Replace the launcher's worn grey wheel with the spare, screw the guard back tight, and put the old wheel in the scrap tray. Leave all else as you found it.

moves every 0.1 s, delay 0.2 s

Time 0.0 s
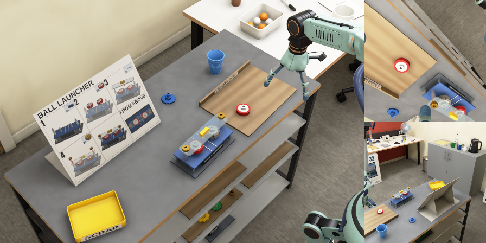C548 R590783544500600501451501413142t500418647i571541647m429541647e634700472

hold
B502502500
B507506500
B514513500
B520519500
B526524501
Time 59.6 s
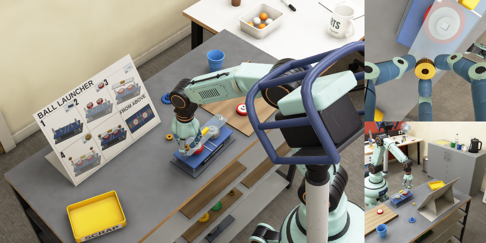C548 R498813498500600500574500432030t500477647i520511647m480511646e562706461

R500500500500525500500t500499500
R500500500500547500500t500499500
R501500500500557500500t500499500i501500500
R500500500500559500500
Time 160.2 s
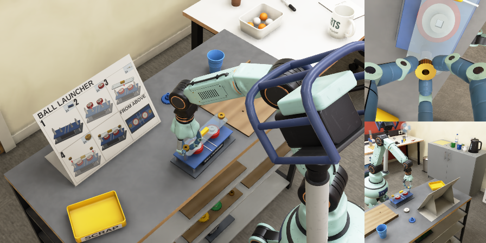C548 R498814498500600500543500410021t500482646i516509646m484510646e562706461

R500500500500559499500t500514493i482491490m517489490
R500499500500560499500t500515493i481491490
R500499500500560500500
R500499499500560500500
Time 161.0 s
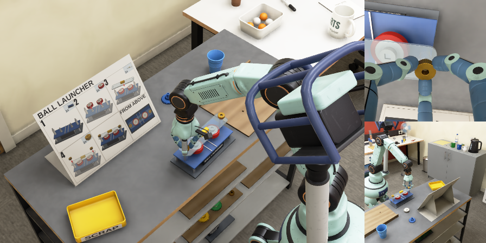C548 R498814498500600500402500478020t500482646i516509646m484509646e562706461

R500499500500560499500
R500500500500559499500
R500500500500559500500
R500499500500560500500
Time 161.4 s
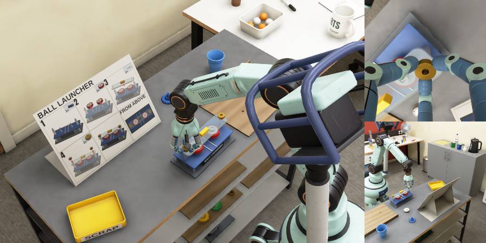C548 R498814498500600500415500552020t500482646i516509646m484509646e562706461

R500499500500561499500
R500500500500559499500
R500499500501560499500
R500499500501559500500
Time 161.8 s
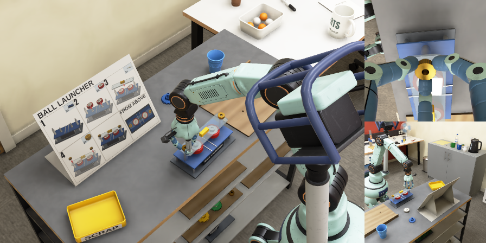C548 R498814498500600499488501599020t500482646i516509646m484509646e562706461

R500500500500560500500
R500499500500560500500
R500499500500559499500
R500500500500559499500
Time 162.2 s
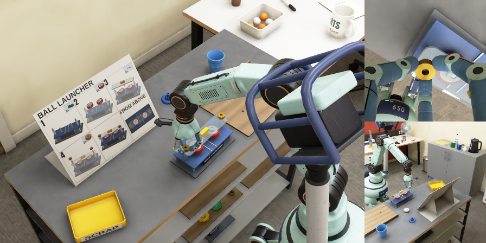C548 R498814498500600500570500571020t500482646i516509646m484509646e562706461

R500500500500559500500
R500499500500556500500t500511495i486493493m513491493
R501499500500535499500t500504499i495497498m505497498
R500500500500514499500t500499500i501500500m499500500
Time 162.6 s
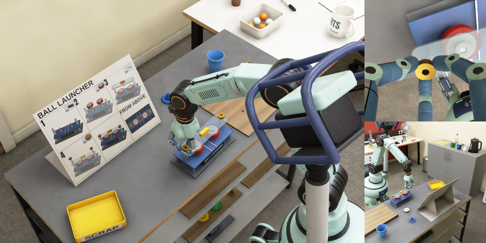C548 R498814498499600500600500492020t500482646i516509646m484509646e562706461

Rt500497500i503502500m498502500
Rt500496500i503503500m496502500
hold
Rt500497500i502501500
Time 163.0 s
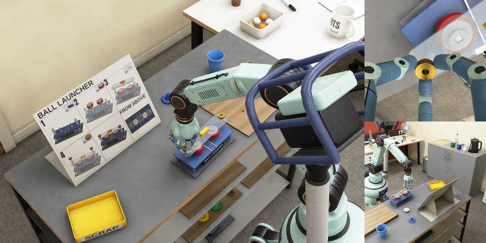C548 R498814498500600500596500470027t500479646i519511646m482511646e561706461

R500500500500496500500i502501500m498501500
R500500500500477501500t500498500
R500500500500456501500
R501500500500446500500
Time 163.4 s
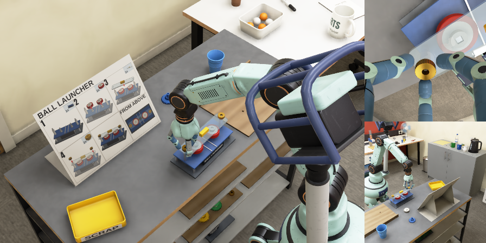C548 R498814498500600500599500485033t500476646i521512646m479512646e562706461

R500500500500444500500
R500500500500445501500
R500500500500445501500
R500499500500445500500
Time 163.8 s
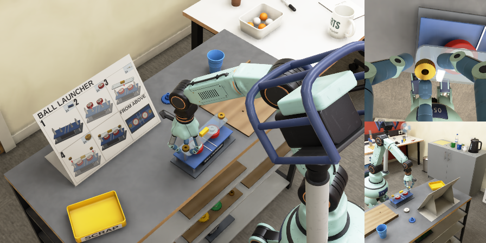C548 R498814498500600500579500562034t500475647i521512646m478512646e562706461

R500500500500444500500
R500500500499446500500
R500500500499446500500
R500500500500445501500
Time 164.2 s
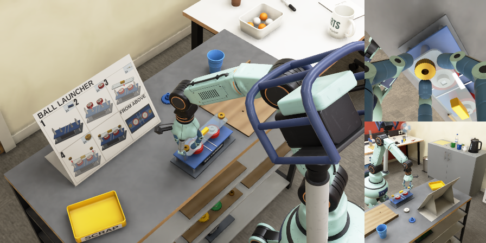C548 R498814498500600500508500600034t500475647i521512646m478512646e562706461

R500500500500445501500
R500500500500444500500
R500500500500445500500
R500500500499445500500
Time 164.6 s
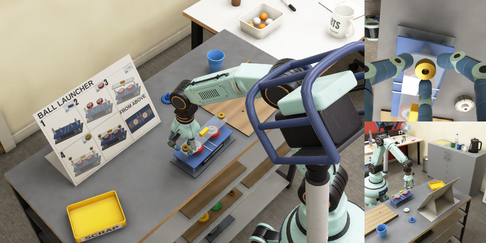C548 R498814498500600500440500580034t500475647i521512646m478512646e562706461

R500500500499445501500
R500500500500445501500
R500500500500444500500t500505500i497498500m504498500
R500500500500445500500
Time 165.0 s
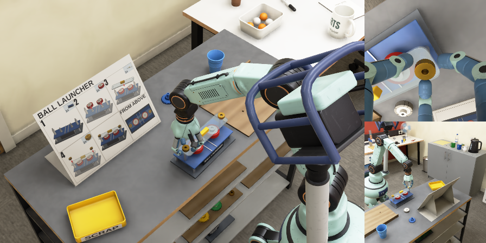C548 R498814498500600499400500509034t500475647i521512646m478512646e562706461

R500500500500448501500t500505500i496498500
R500500500500468501500t500504500i496498500m504498500
R500500500500488500500t500500499i496498500m504498500
Rt500503499i497498499m503498499
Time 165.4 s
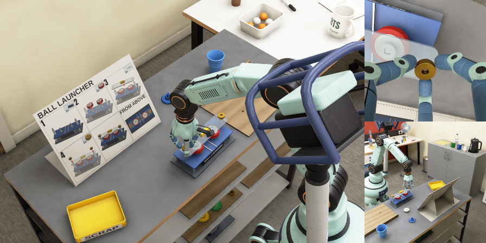C548 R498814498500600500422499438026t500480647i518511646m482511646e562706461

R500500500500504500500t500508496i491495495m509495495
R500500500500522500500t500514494i485491491m515491491
R500500500500540499500t500514494i484491491m516491491
R500500500500549499500t500514493i484491490m516490490
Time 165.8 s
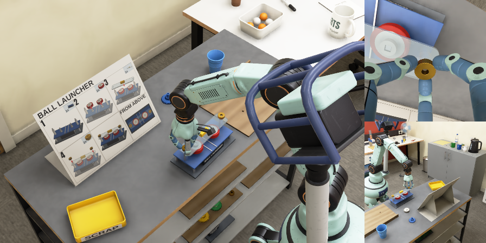C548 R498814498500600500420499440022t500481646i516509646m484510646e562706461

R500500500500551500500t500515493i482490490m517489490
R500499500500550500500
R500499500500550499500m517489490
R500500500500550499500
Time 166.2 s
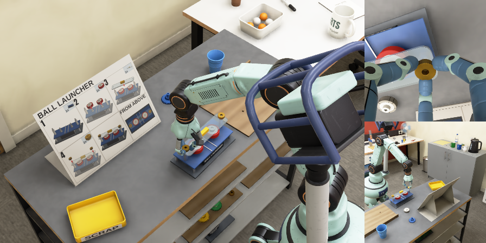C548 R498814498500600499401500516020t500482646i516509646m484510646e562706461

R500500500501550500500
R500499500501550500500
R500499500500551500500
R500500500500550500500
